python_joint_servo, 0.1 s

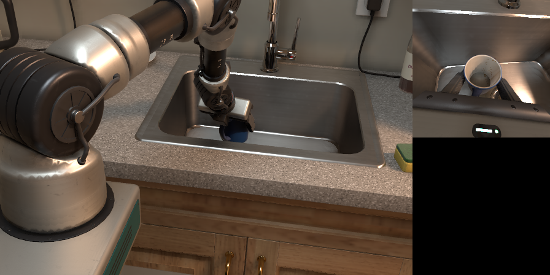R joints 26 77 20 74 28 -17 -47, 765 -177 59, 69 -16 -70, -23 -97 0, 78. Torso joints 279. Camera -523 -283 766, 85 12 -50, 16 -99 3
arm.servo_j([0.457, 1.343, 0.354, 1.286, 0.492, -0.300, -0.818])
arm.gripper.move(0.078)
torso.move(0.279)

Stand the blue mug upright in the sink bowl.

arm.servo_j([0.461, 1.398, 0.367, 1.244, 0.466, -0.312, -0.818])
arm.gripper.move(0.068)
torso.move(0.282)
